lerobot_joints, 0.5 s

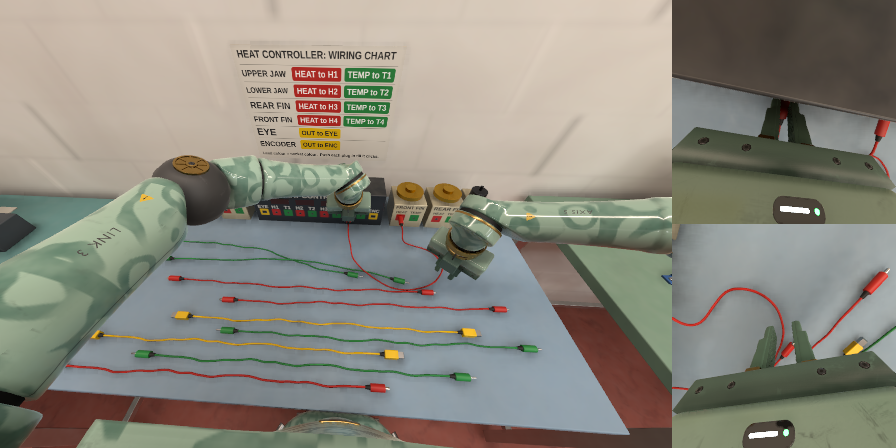R joints 98 48 -115 114 -134 85 -92, 445 -246 58, 14 -11 -98, -66 -76 0, 23. L joints 91 0 -111 58 -124 67 -131, 623 -6 53, 40 -3 -92, -1 -100 3, 12. Torso joints 351. Base. Camera 142 4 536, 68 4 -73, 6 -100 0
{"right_j1.pos": 98.1, "right_j2.pos": 48.1, "right_j3.pos": -114.9, "right_j4.pos": 114.2, "right_j5.pos": -134.0, "right_j6.pos": 84.8, "right_j7.pos": -92.4, "right_grip.pos": 21, "left_j1.pos": 91.3, "left_j2.pos": -0.2, "left_j3.pos": -111.3, "left_j4.pos": 57.8, "left_j5.pos": -123.5, "left_j6.pos": 66.8, "left_j7.pos": -130.6, "left_grip.pos": 11, "t1.pos": 350.6, "forward.pos": 0.0, "left.pos": 0.0, "turn_left.pos": 0.0}

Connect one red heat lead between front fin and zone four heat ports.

{"right_j1.pos": 92.3, "right_j2.pos": 46.0, "right_j3.pos": -115.7, "right_j4.pos": 109.8, "right_j5.pos": -136.9, "right_j6.pos": 80.2, "right_j7.pos": -90.1, "right_grip.pos": 21, "left_j1.pos": 91.5, "left_j2.pos": 0.0, "left_j3.pos": -111.5, "left_j4.pos": 58.4, "left_j5.pos": -123.4, "left_j6.pos": 67.4, "left_j7.pos": -130.4, "left_grip.pos": 0, "t1.pos": 350.6, "forward.pos": 0.2, "left.pos": -0.1, "turn_left.pos": 0.0}
